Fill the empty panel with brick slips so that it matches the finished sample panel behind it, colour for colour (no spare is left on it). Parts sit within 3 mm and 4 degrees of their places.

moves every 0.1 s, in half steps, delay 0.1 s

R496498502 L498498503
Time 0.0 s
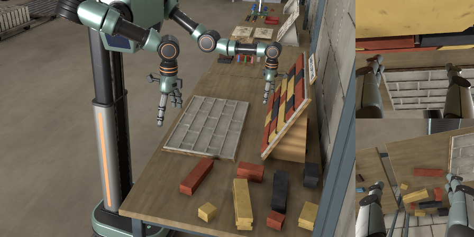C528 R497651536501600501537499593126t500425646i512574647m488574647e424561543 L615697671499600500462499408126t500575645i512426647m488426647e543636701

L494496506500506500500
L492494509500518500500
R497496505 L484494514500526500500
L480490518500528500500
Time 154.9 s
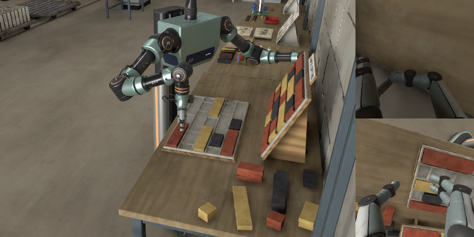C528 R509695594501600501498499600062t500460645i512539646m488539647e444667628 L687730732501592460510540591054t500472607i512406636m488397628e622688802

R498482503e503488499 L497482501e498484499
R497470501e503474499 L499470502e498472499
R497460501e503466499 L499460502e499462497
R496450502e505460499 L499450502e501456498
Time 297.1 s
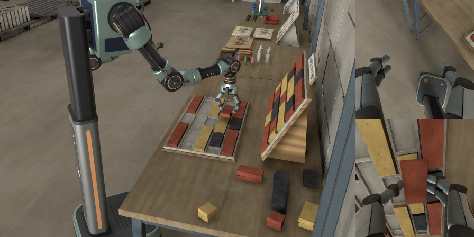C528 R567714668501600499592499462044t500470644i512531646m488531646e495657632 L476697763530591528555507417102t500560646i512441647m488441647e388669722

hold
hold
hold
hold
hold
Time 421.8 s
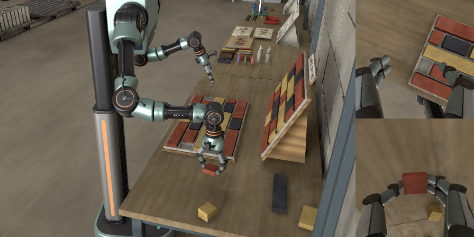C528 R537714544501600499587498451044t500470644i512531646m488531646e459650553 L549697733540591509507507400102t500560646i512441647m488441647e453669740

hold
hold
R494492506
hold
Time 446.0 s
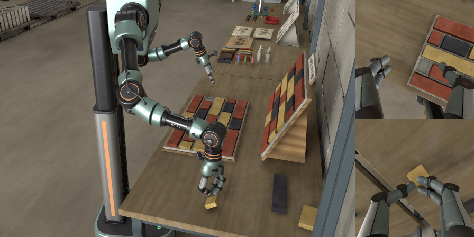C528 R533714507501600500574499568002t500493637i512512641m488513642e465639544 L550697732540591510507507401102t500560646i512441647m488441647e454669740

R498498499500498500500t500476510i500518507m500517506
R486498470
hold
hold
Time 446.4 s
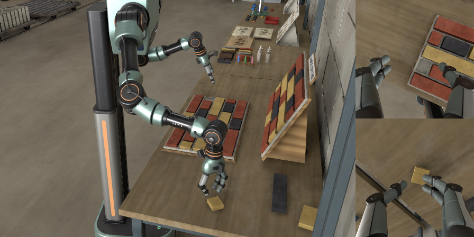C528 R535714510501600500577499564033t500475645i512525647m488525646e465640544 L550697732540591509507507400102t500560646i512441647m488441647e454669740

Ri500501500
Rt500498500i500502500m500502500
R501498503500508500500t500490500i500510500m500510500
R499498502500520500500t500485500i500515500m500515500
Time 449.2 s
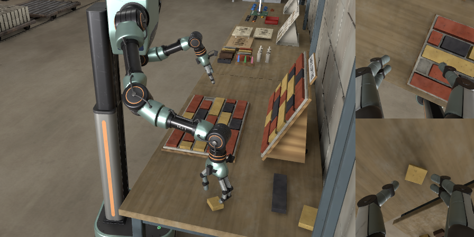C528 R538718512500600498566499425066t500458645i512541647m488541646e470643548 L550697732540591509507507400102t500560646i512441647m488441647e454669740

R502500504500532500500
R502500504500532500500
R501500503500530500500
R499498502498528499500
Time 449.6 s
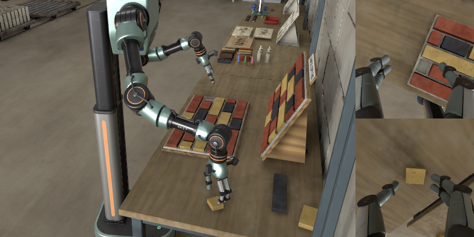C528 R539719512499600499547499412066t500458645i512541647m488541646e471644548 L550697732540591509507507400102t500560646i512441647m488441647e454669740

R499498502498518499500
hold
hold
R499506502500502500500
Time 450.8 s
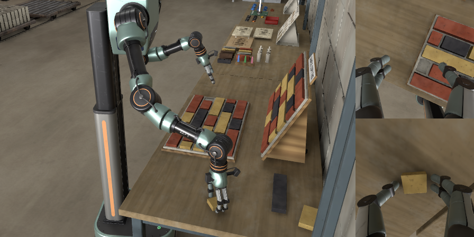C528 R540729512499600499535499406066t500458645i512541647m488541646e476646552 L550697732540591509507507400102t500560646i512441647m488441647e454669740

hold
hold
Rt500509500i500492500m500492500
Rt500512500i500488500m500488500
Rt500512500i500488500m500488500
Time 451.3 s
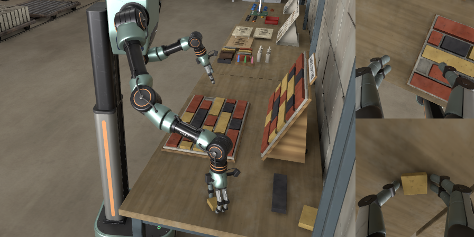C528 R540729512499600499535499406059t500462645i512538647m488538646e476647553 L550697732540591509507507400102t500560646i512441647m488441647e454669740

Rt500503500i500497500m500498500
Rt500511497i500492498m500492498
Rt500522493i500484496m500483496
Rt500529490i500478494m500478494
Ri500479494
Rt500529489i500477493m500476493
Ri500476493
hold
Rt500528490
hold
R499494502
R499486502
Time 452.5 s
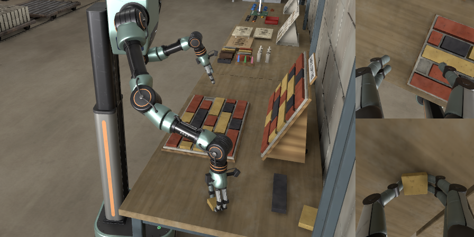C528 R540729512499600499535499406044t500470645i512531646m488531646e476647553 L550697732540591509507507400102t500560646i512441647m488441647e454669740

R497478501
R497472501
R499464502
R500456504
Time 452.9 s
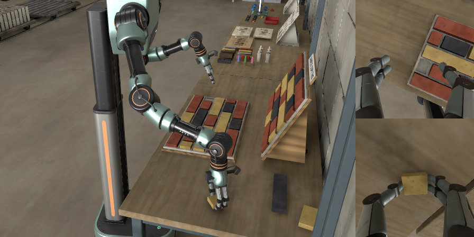C528 R540726512499600499535499406044t500470645i512531646m488531646e474646551 L550697732540591509507507400102t500560646i512441647m488441647e454669740

R504454516
R509456531500498500500
R515466549
R517484564500498500500
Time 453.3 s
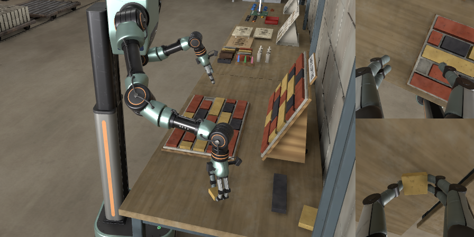C528 R541718515499600498536499407044t500470645i512531646m488531646e471644549 L550697732540591510507507401102t500560646i512441647m488441647e454669740

R521496574500496500500
R521498576
R521498574500496500500
R520498575
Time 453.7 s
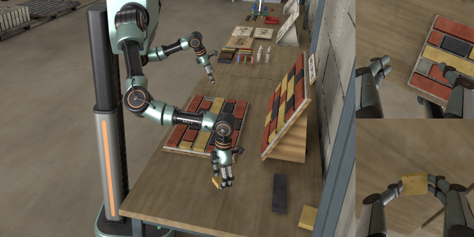C528 R546716529499600498538499407044t500470645i512531646m488531646e470649553 L550697732540591510507507401102t500560646i512441647m488441647e454669740

R521496576503496499500
R521496574
R521498574500496500500
R524498576500496500500
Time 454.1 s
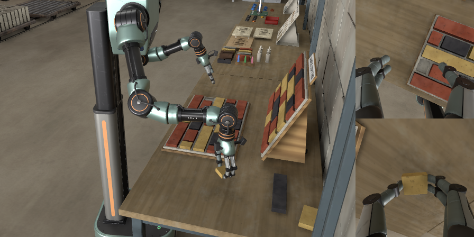C528 R550716544500600499540499408044t500470645i512531646m488531646e472654560 L550697732540591510507507401102t500560646i512441647m488441647e454669740

R524498576500496500500
R523496573500496500500
R521496574500496500500
R522496575500496500500
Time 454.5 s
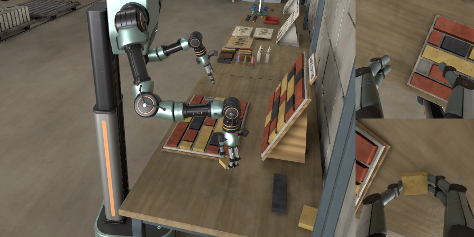C528 R555716558499600499542499409044t500470645i512531646m488531646e477660571 L550697732540591510507507401102t500560646i512441647m488441647e454669740

R518496570500496500500
R517496564500496500500
R514496558500496500500
R512498549
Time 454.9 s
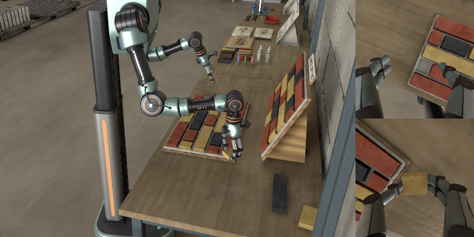C528 R560716574499600499545499411044t500470645i512531646m488531646e481664583 L550697732540591509507507400102t500560646i512441647m488441647e453669740

R512498542500496500500
R510498534500496500500
R507498527
R504498521500498500500
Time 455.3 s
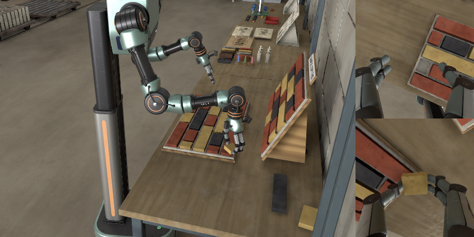C528 R562715583499600499547499412044t500470645i512531646m488531646e484665591 L550697732540591509507507400102t500560646i512441647m488441647e453669740

R502498513
hold
hold
hold
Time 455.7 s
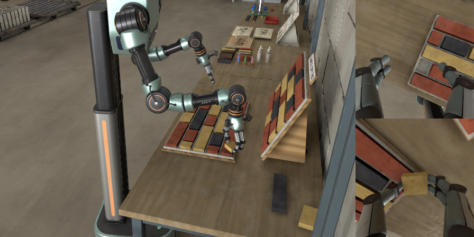C528 R563716586499600499548499412044t500470645i512531646m488531646e485665594 L550697732540591509507507400102t500560646i512441647m488441647e453669740

R497498501
hold
R497500501
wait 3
B499501503
B497503511
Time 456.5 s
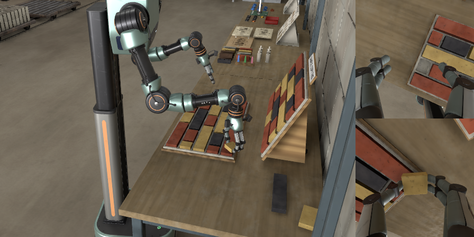C528 R563716586499600499548499412044t500470645i512531646m488531646e485665594 L550697732540591509507507400102t500560646i512441647m488441647e453669740

R497496501 B495505523
B492508535
B489511546
B486514556
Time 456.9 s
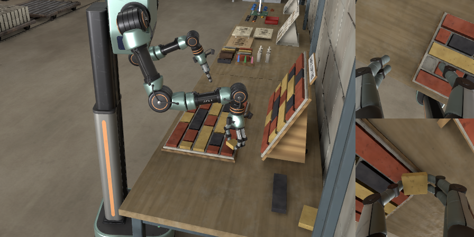C528 R566716595499600499553499415044t500470645i512531646m488531646e487665598 L545697740539591512513508401102t500560646i512441647m488441647e447669742

B483516565
B481518573
B480518577
B480518580
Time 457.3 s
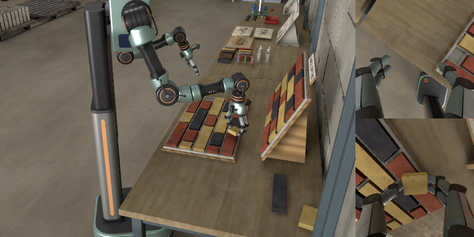C528 R571716625499600499568499426044t500470645i512531646m488531646e493665614 L524697763537591519530507405102t500560646i512441647m488441647e427669748

B479519582
B480519580
R498498499501498498500 B481518577
B482517574
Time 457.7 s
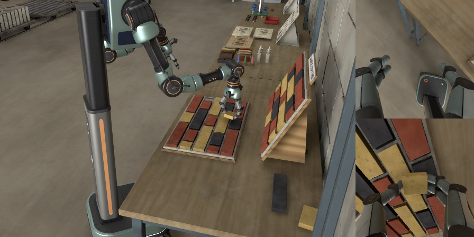C528 R569716664500600498583499444044t500470645i512531646m488531646e496665635 L491697787531591526551507414102t500560646i512441647m488441647e401669750

B484515566
B485514559
B488512549
B490509538
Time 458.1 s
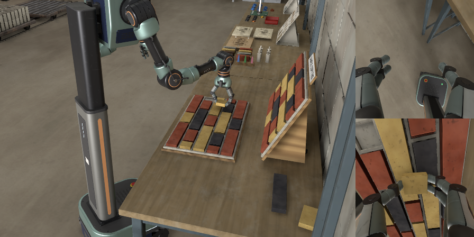C528 R561716695501600499593499462044t500470645i512531646m488531646e495665652 L460697801526591532567507426102t500560646i512441647m488441647e380669747

B494506526
B497503513
hold
hold
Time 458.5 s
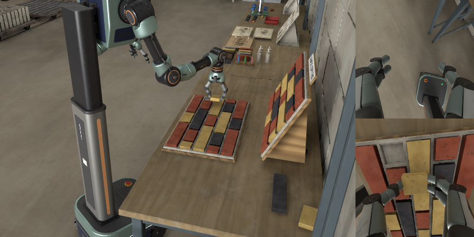C528 R555716708501600499595499470044t500470645i512530646m488531646e493665659 L446697805523591534573507432102t500560646i512441647m488441647e371669744

hold
hold
hold
hold
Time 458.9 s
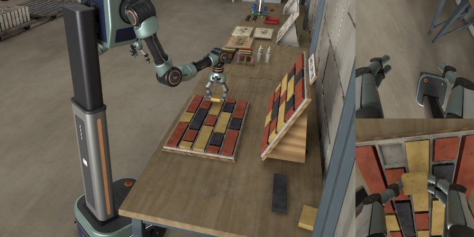C528 R556716708501600499595499470044t500470645i512530646m488531646e493665659 L447697805523591534573507432102t500560646i512441647m488441647e371669744

hold
hold
R494498513
R486498531500498500500
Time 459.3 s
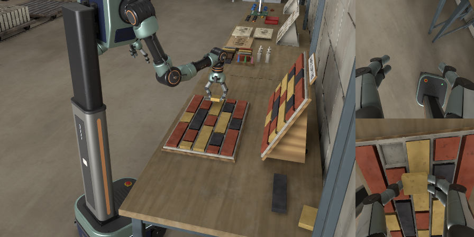C528 R556716708501600499595499470044t500470645i512530646m488531646e493665659 L447697805523591534573507432102t500560646i512441647m488441647e371669744

R477498549500496500500
R472498560
R469504566500498500500
R473510559500498500500
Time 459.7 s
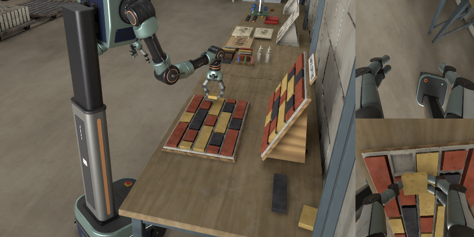C528 R552716717501600499596499472044t500470645i512530646m488531646e490665668 L447697805523591534573507432102t500560646i512441647m488441647e371669744

R482520541501496498500
R492526516
R497520501
hold
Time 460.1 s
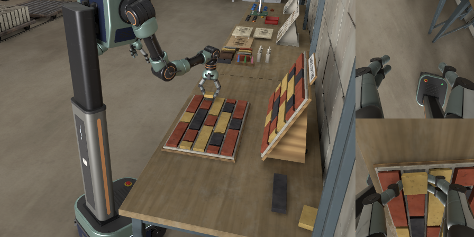C528 R548720726501600499597499474043t500470645i512530646m488531646e487664675 L446697805523591534573507432102t500560646i512441647m488441647e371669744

hold
hold
hold
R498498499500502500500
R498500496
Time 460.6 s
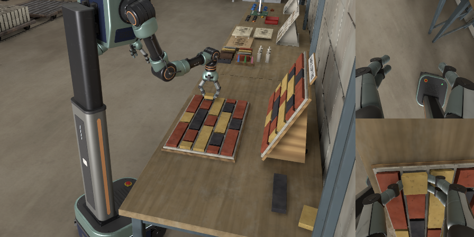C528 R548721726501600499597499474043t500470645i512530646m488531646e487664674 L446697805523591534573507432102t500560646i512441647m488441647e371669744

R498502496500502500500
R499502497
R499500497
hold
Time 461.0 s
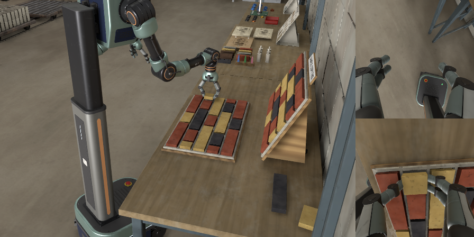C528 R548722726501600499596499473043t500470645i512530646m488531646e487664674 L447697805523591534573507432102t500560646i512441647m488441647e371669744

hold
R498498499
Rt500521493i500482495m500482495
Rt500507499i500494499m500494499
R498498499t500499500i500501500m500501500
Rt500498500i500502500m500502500
Rt500497500i500503500m500503500
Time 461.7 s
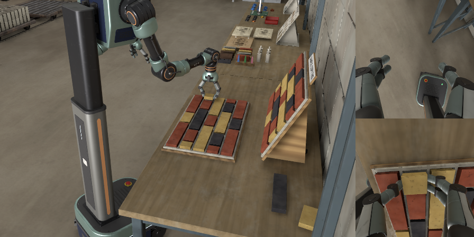C528 R548722726501600499596499473045t500469645i512531647m488531646e487664674 L447697805523591534573507432102t500560646i512441647m488441647e371669744

Rt500497500i500504500m500504500
Rt500492500i500507500m500507500
Rt500494500i500505500m500505500
hold
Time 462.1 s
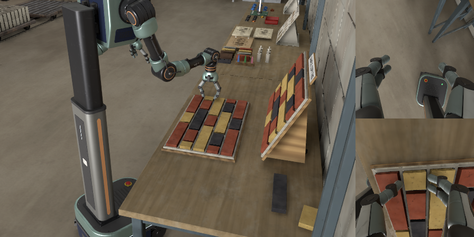C528 R548722726501600499596499473052t500466645i512535647m488535646e487664674 L446697805523591534573507432102t500560646i512441647m488441647e371669744

Ri500503500
hold
Ri500503500
hold
Ri500504500
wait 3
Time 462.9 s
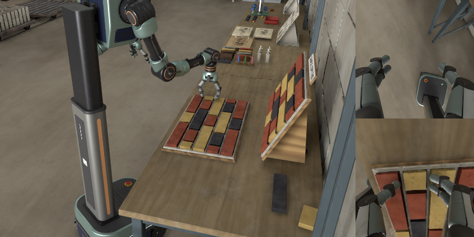C528 R548722726501600499596499473062t500460645i512539646m488539646e487664674 L446697805523591534573507432102t500560646i512441647m488441647e371669744

hold
R501500498
hold
Ri500500501
R499500497
Rm500501501
R499494497
R499482497
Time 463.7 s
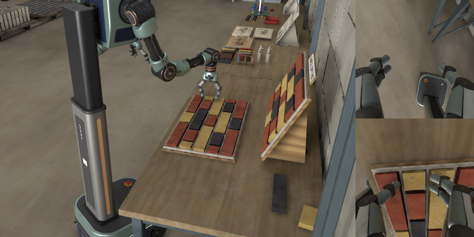C528 R549722726502600499596498473062t500460645i512540647m488539647e487664674 L446697805523591534573507432102t500560646i512441647m488441647e371669744

R499466497i500499500m500499500
R497450498504500498500
R495436497507500493500
R491424495509500489500
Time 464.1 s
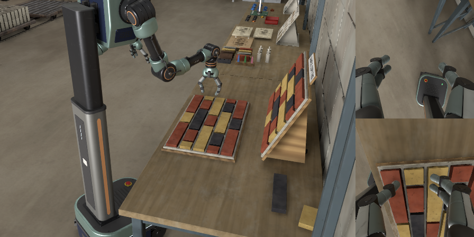C528 R548714725503600501596498473062t500460645i512540647m488539647e487665674 L447697805523591534573507432102t500560646i512441647m488441647e371669744

R490414494511500486500
R485414491511500486500
R485420491511500486500
R487428490511500486500
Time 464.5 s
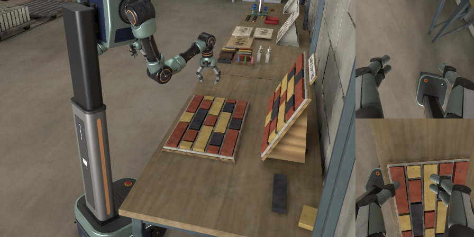C528 R547699724512599508596491472062t500460645i512540647m488539647e482666672 L446697805523591534573507432102t500560646i512441647m488441647e371669744

R491442492511500486500
R490460494511500486500
R491474495509500489500
hold
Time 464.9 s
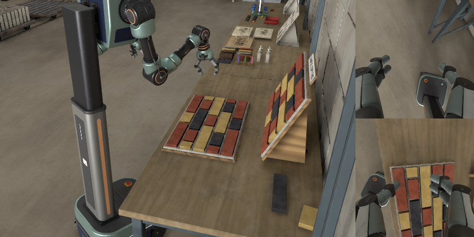C528 R545686723523596517594482471062t500460645i512540647m488539647e477668671 L447697805523591534573507432102t500560646i512441647m488441647e371669744

hold
hold
hold
R498488499503500495500t500491501i500508500m500508500
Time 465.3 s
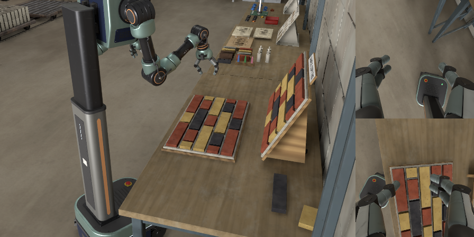C528 R545686723524595518594482471062t500460645i512540647m488539647e476668671 L447697805523591534573507432102t500560646i512441647m488441647e371669744

R497476498506500490500t500483501i500516500m500517500
R497462498509500489500t500476500i500524499m500524499
R498454496510500487500t500473499i500527499m500524500
R499450497510500487500t500479499i500516500m500521499
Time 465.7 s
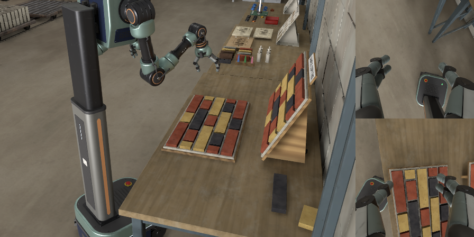C528 R545680723530593522593477470099t500441646i512558647m488557647e473668671 L446697805523591534573507432102t500560646i512441647m488441647e371669744

R497452498510500487500i500512499
R497460498510500487500t500496500
R497470498509500489500m500501500
R497482498i500501500
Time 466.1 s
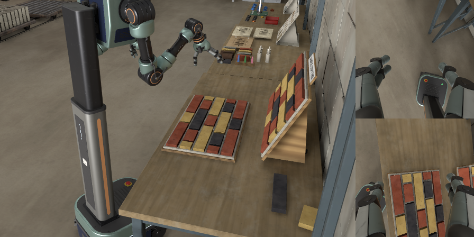C528 R545671723538588529590471468126t500425645i512574646m488574646e471668672 L447697805523591534573507432102t500560646i512441647m488441647e371669744

hold
hold
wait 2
R499498497
hold
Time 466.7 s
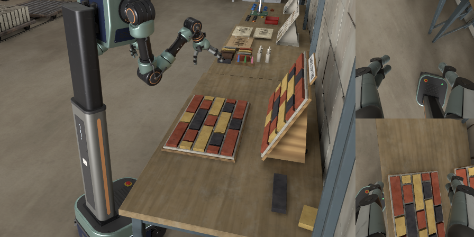C528 R545670723540587530590470468126t500425646i512574646m488574646e470668672 L447697805523591534573507432102t500560646i512441647m488441647e371669744

hold
hold
hold
hold
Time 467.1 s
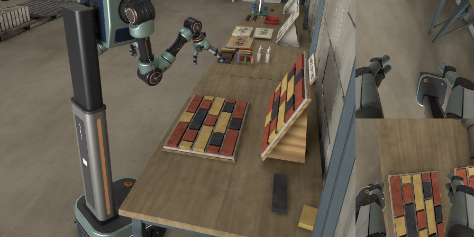C528 R545670723540587530590470468126t500425646i512574646m488574646e470668671 L446697805523591534573507432102t500560646i512441647m488441647e371669744

hold
hold
hold
hold
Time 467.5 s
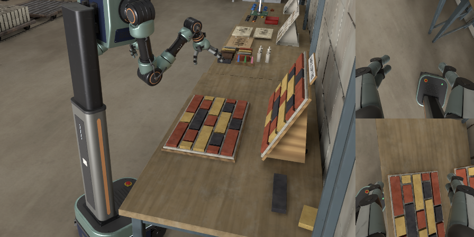C528 R545670723540587530590470468126t500425646i512574646m488574646e470668671 L446697805523591534573507432102t500560646i512441647m488441647e371669744

done
